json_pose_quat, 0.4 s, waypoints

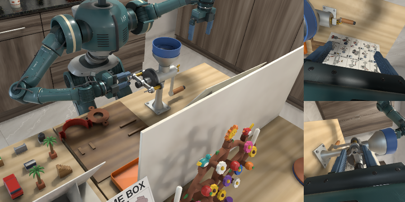R 343 -71 975, 0 100 -1, 0 1 100, 41. L 440 265 1150, 0 0 -100, 0 100 0, 110. Base. Camera 1192 -697 1682, -58 54 -62, 64 77 7
{"right": {"position": [0.343, -0.071, 0.975], "rotation": [0.001, -0.002, 0.711, 0.703], "gripper": 0.041}, "left": {"position": [0.440, 0.265, 1.150], "rotation": [0.000, 0.001, -1.000, 0.000], "gripper": 0.110}, "base": [0.000, 0.000, 0.000]}

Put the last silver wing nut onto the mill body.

{"right": {"position": [0.343, -0.064, 0.975], "rotation": [0.002, -0.002, 0.712, 0.702], "gripper": 0.035}}
